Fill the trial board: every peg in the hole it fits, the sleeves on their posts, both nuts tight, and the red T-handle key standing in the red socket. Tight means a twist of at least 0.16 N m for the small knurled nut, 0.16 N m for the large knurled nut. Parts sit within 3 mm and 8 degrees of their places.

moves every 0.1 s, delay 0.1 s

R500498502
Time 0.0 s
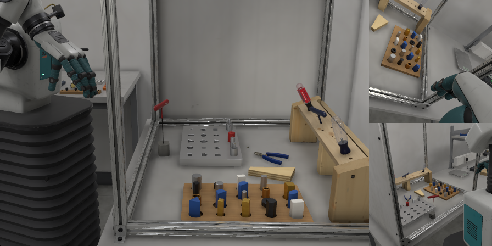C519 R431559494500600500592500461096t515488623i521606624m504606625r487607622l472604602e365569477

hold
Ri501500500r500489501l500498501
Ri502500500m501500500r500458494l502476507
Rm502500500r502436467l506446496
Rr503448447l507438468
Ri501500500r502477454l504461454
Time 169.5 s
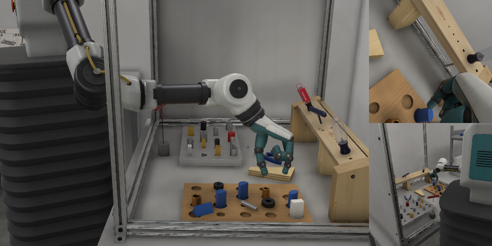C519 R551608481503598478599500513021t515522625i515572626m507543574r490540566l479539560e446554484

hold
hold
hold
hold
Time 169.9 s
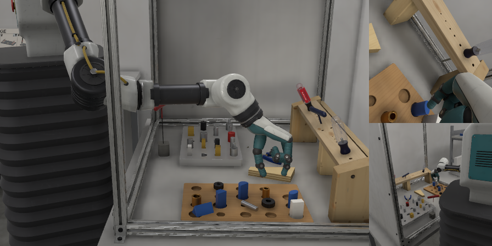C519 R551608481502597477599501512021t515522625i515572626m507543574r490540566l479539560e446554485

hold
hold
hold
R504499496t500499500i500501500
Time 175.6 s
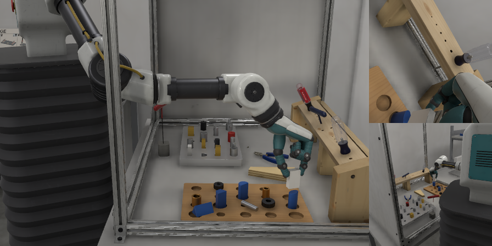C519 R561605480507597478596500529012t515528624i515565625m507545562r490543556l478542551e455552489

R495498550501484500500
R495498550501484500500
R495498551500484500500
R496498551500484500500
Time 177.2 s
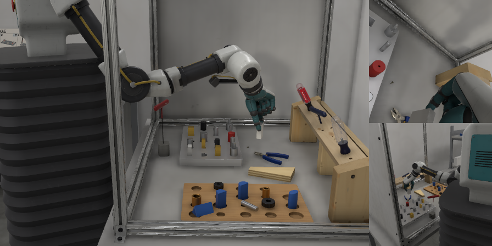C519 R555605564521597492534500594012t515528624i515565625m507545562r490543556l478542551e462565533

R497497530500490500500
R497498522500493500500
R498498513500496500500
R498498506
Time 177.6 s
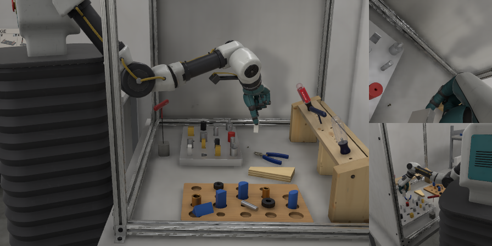C519 R555605574522597495523500597012t515528624i515565625m507545562r490543556l478542551e464564540

hold
hold
hold
B497502504
B488509514
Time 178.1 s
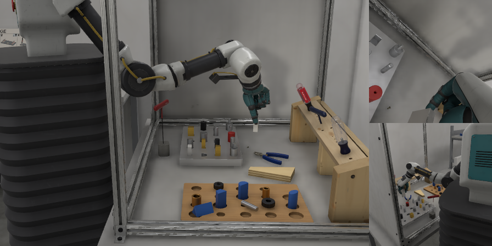C519 R555605574522597495523500597012t515528624i515565625m507545562r490543556l478542551e463563541

B477517528
B467523539
B461527545
B461528546
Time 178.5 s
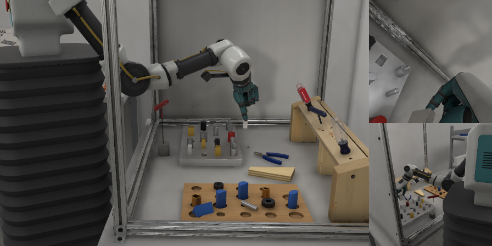C519 R542605591522597497514500599012t515528624i515565625m507545562r490543556l478542551e451564551

Rt503514496 B467524540
B478516528
B490507513
hold
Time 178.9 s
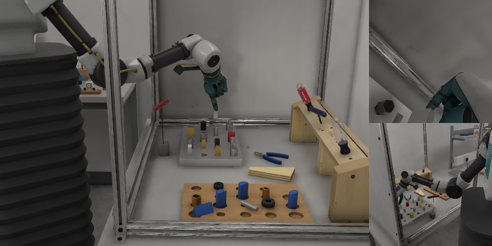C519 R523604610523597499504500600012t516528624i515565625m507545562r490543556l478542551e442563559

hold
Rt500514496
hold
hold
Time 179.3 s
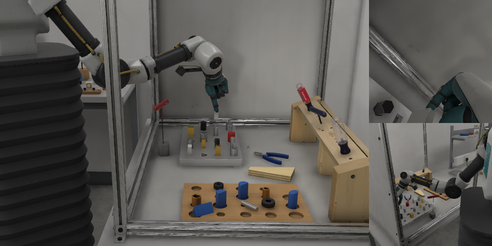C519 R526605609522597499504500600012t516528624i515565625m507545562r490543556l478542551e442563559

R496497501
hold
hold
hold
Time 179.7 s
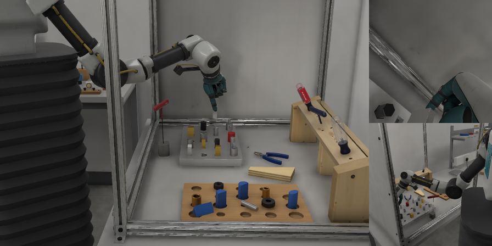C519 R525605609523597499504500600012t516528624i515565625m507545562r490543556l478542551e442563559

hold
R498504500
R498511500501499500500
R499515499
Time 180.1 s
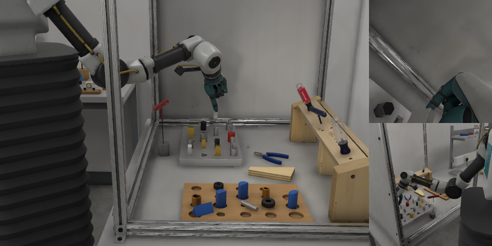C519 R525606609522597499504500600012t516528624i515565625m507545562r490543556l478542551e442564559

R500515499501498499500
R500514499
R499512499
R499506499
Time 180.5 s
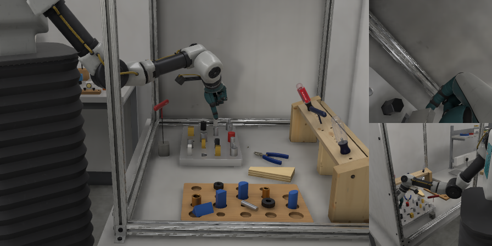C519 R526613609523597501502499600012t516528624i515565625m507545562r490543556l478542551e442564559

hold
hold
R498499500501499500500
R498501500
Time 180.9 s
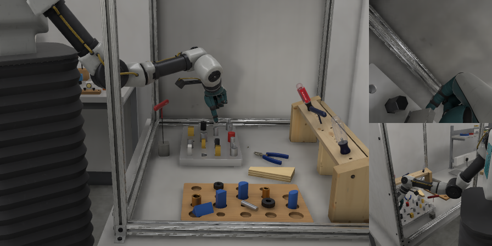C519 R525615609523597502501498600012t516528624i515565625m507545562r490543556l478542551e442564558

R499502500
R499501501
R499502501
R498503501
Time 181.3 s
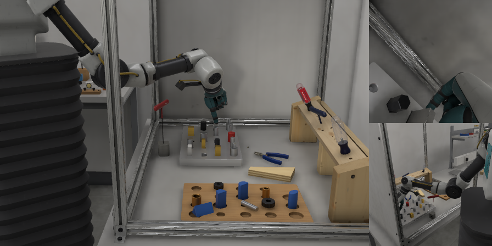C519 R526616609523597502501498600012t516528624i515565625m507545562r490543556l478542551e442563558

R498504501
R499505500t500513497
R499505500
R499504500
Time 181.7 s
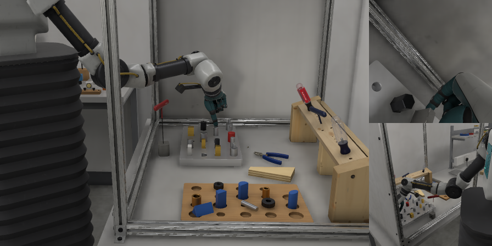C519 R525619609523597502501498600012t515528624i515565625m507545562r490543556l478542551e442563559

R499502501
hold
hold
R499499500t500510497i501489497
Rt500504499i500496499
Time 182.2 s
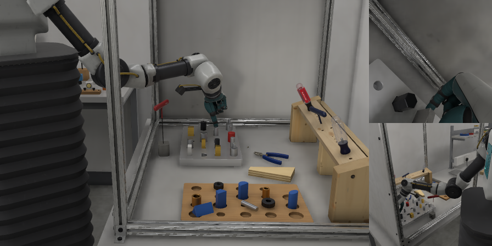C519 R525620609523597502501498600012t515528624i515565625m507545562r490543556l478542551e443563559

Rt500499500i500501500
Rt500497500i500503500
Rt500495500i501505500
Rt500495500i500506500m500499505r500498503l500498503
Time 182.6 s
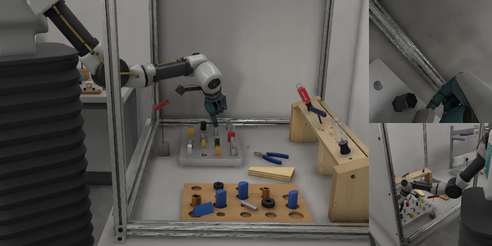C519 R525620609523597502501498600016t515526624i515567626m507545562r490543556l478542551e443563559

Rt500497500i500504500m500498507r500499503l500499503
Rm499499508r500498507l501498506
Rm499500506r500499503l500499503
Rm499500505r500497504
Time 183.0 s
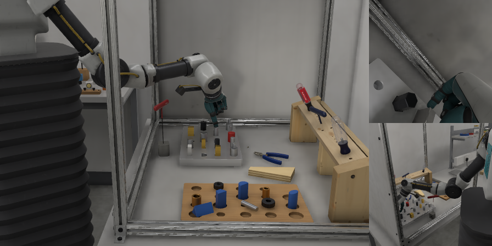C519 R525620609523597502501498600021t515522624i515572626m506543570r490541561l478540555e443563559

Ri500499500m500500502r500499503l500500502
Rm500500502r500500504
Rr500500502
R499497500t500504500i500496500r500500502l501499502
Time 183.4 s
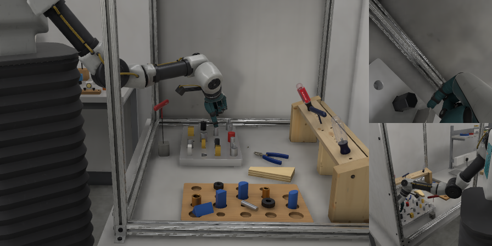C519 R525620609523597502501498600021t515522624i515572626m506543573r490540565l478540558e443563559

R499490501i500495499r500500501
R498482500i500497500
R498474498500501499500t500504499i500495499
R499471494500503500500t500499500i500501500
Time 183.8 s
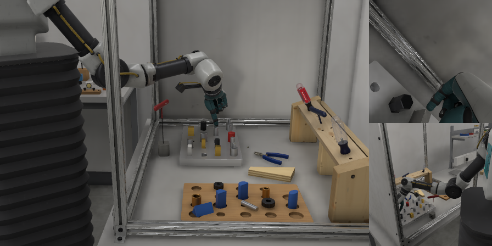C519 R525616609523597502501498600015t515526624i515568625m506543574r490540566l479539559e442564558

R499476487501507500500t500505499i500495499r500500499
R500486479501511501500t500499501i500502501r500501500
R500495472502514501500
R500498468502516501500
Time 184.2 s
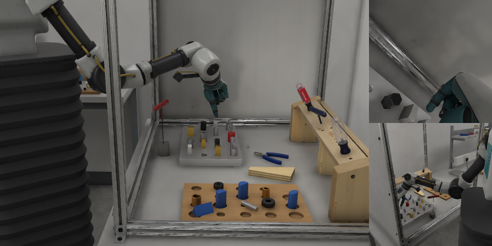C519 R526608602523597500513496599012t515528624i516566625m506543574r490540566l479539559e439567550

R499500465502518501500
R500499465502518500500r500499500
R500499465502518500500
R499499465502518500500
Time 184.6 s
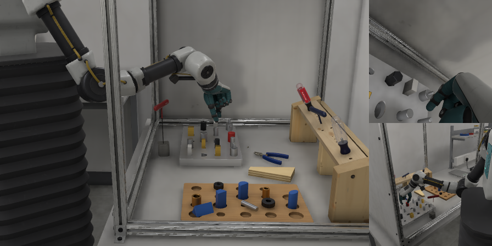C519 R526608587522598498538493592015t515526625i516568626m506543574r490540566l479539559e433569537

R500499465502519501500
R500499465502518501500
R500499464501518501500
R500500464501518500500
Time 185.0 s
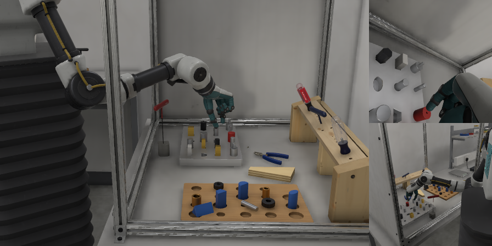C519 R526608572520598496561491579015t515526625i516568626m506543574r490540566l479539559e429569524

R500499465502518500500
R500499466502518501500
R501499466502519501500
R502499465502519501500
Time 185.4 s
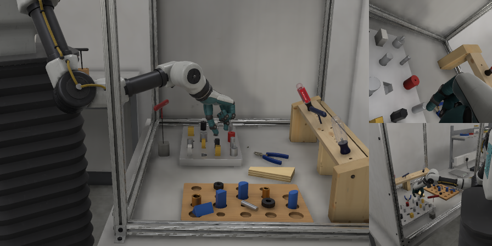C519 R526608557517598494580490560015t515526625i516568626m506543574r490540566l479539559e425566513

R501499464501518501500
R501499464501518500500
R501499465501518500500
R501500465502519501500
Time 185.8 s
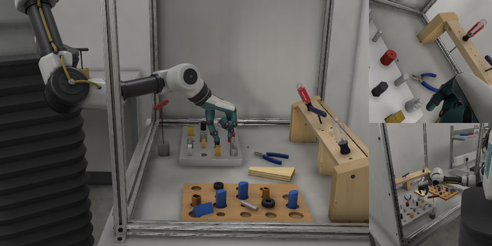C519 R526609541514599492593490536015t515526625i516568626m506543574r490540566l479539559e423561503

R501499465502519501500
R501500464502518501500
R502499464501518500500
R501499465501518500500
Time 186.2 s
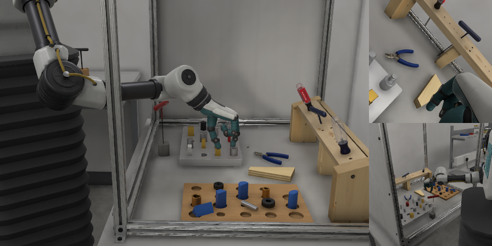C519 R527609526510599492599490510015t515526625i516568626m506543574r490540566l479539559e423556495

R500499465502518501500
R500500465502519501500
R500499465502519501500
R501499465501518501500
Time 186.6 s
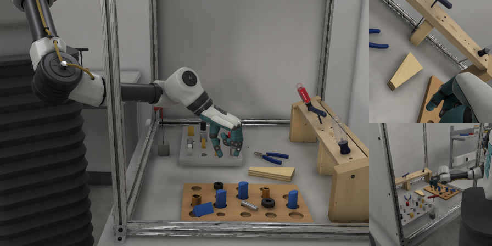C519 R527609511508599493598491483015t515526625i516568626m506543574r490540566l479539559e424550489

R501499464501518501500
R501499464502518501500
R501499465502518501500
R501499465501518501500
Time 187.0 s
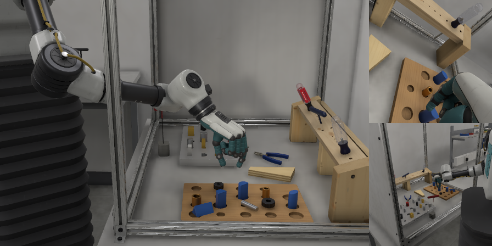C519 R527610495504600494590494458015t515526625i516568626m506543574r490540566l479539559e427545486

R501498465501518500500
R501498464502519500500
R501499465502518501500
R501498465501518501500
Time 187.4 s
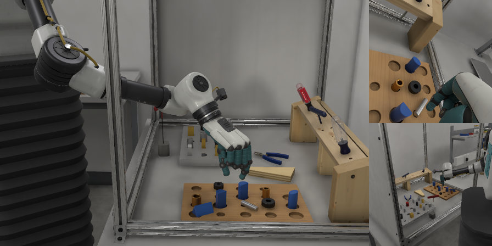C519 R528610480502600497576496435015t515526625i516568626m506543574r490540566l479539559e430542485

R500498466501518501500
R500499466501518501500
R500499471501515501500
R500499476501513500500
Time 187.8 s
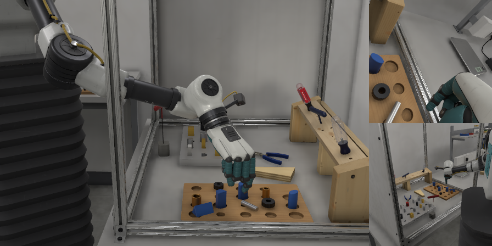C519 R528610465500600499556499417015t515526625i516568626m506543574r490540566l479539559e434542488

R500498482501510500500
R499498488500507500500
R499498495500503500500
hold
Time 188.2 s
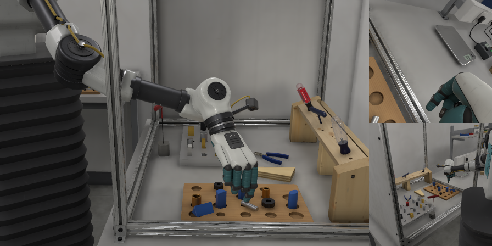C519 R528610458500600500545500411015t515526625i516568626m506543574r490540566l479539559e437542490

hold
hold
hold
B501499501
B506492511
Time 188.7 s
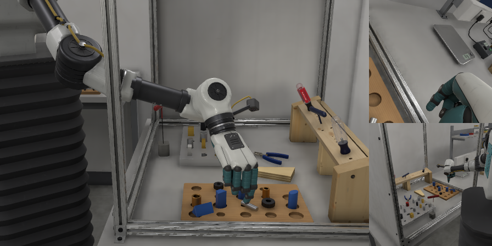C519 R528610458500600500546500411015t515526625i516568626m506543574r490540566l479539559e437542490

B514481528
B522471543
B525468547
B521472539
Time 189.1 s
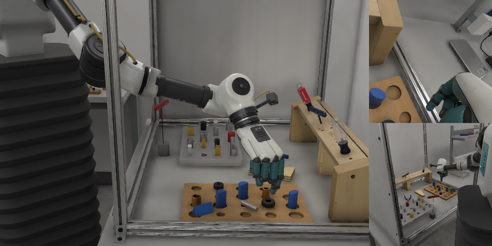C519 R553611471500600500555501416015t515526625i516568626m506543574r490540566l479539559e460543494

B512484522
hold
hold
hold
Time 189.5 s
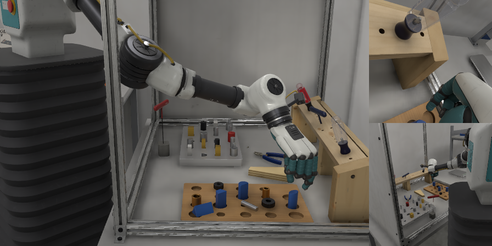C519 R562610477500600500558500419015t515526625i516568626m506543574r490540566l479539559e466541493

hold
hold
hold
R501499501
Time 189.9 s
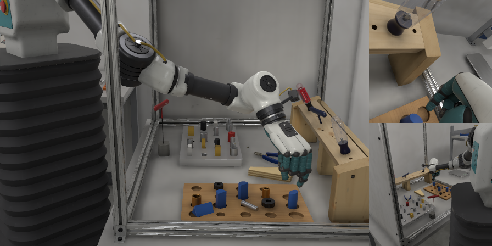C519 R562611476499600500558501418015t515526625i516568626m506543574r490540566l479539559e467543495

hold
hold
hold
R499503500
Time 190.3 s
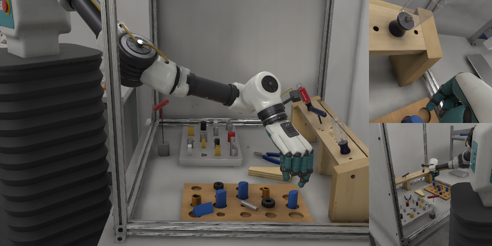C519 R562610476500600500558500419015t515526625i516568626m506543574r490540566l479539559e467542494

R500509500
R499511501500499500500
R498509501
R498508501
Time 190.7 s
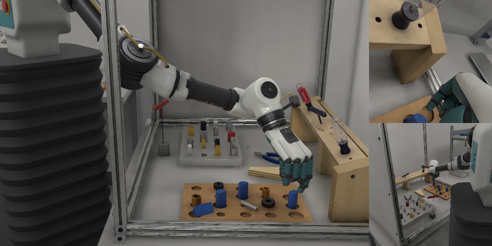C519 R562615476500600500559500419015t515526625i516568626m506543574r490540566l479539559e467545497

R498507501
R498507501
R499506501
hold
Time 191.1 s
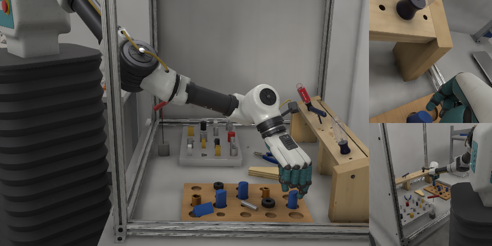C519 R562619476500600500559500419015t515526625i516568626m506543574r490540566l479539559e468547501

hold
hold
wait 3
R500498501
hold
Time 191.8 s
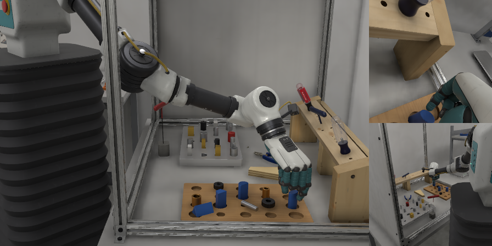C519 R562619476500600500559500419015t515526625i516568626m506543574r490540566l479539559e468548501

hold
hold
Rt500506500i500494500
hold
Rt500506500i500493500
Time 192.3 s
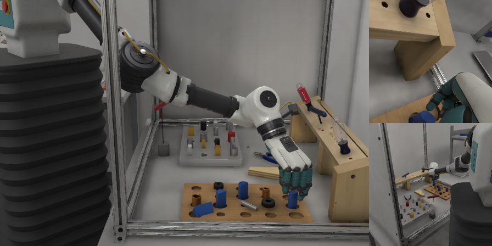C519 R562619476500600500559500419011t515528625i516566626m506543574r490540566l479539559e468548502

Rt500506500i500493500
Rt499505500i500493500
Rt500501499i500496499
Rt500506498i501492497m500500499r500500499l500500499
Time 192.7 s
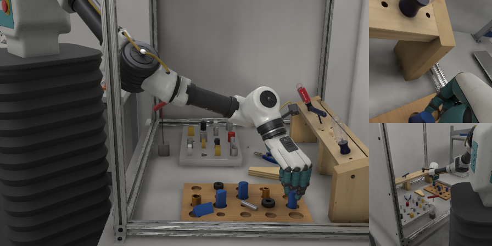C519 R562619476500600500559500419004t515533625i515560627m506544574r490540566l479539559e468548502

Rt501512496i502487495m500500497r500500497l500500498
Rt502517494i503486494l501500497
Rm500500497r500500497
Rt502512497i502490497m500500497r500500497l501501497
